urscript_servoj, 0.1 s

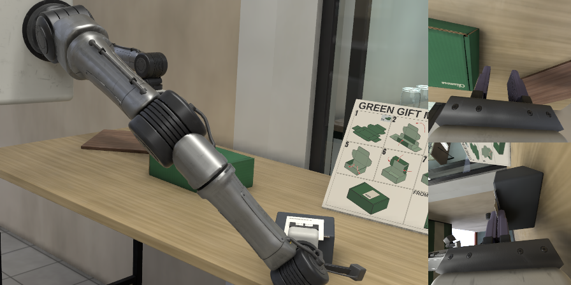R joints 12 73 -61 48 24 89 -46, 358 -636 75, 68 73 0, 0 0 -100, 0. L joints 72 41 -89 118 73 -87 88, 431 146 135, 0 0 -100, -18 98 0, 35. Torso joints 350. Base. Camera -422 -1490 532, 54 81 -24, 84 -54 4
servoj([0.2086, 1.2818, -1.0585, 0.8331, 0.4212, 1.5513, -0.8014]) # right
rq_move(254) # right
servoj([1.2545, 0.7150, -1.5480, 2.0548, 1.2732, -1.5158, 1.5275]) # left
rq_move(159) # left
set_torso([0.350])
set_base([0.000, 0.000, 0.0000])

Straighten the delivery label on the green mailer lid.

servoj([0.2086, 1.2817, -1.0587, 0.8333, 0.4206, 1.5496, -0.8029]) # right
rq_move(255) # right
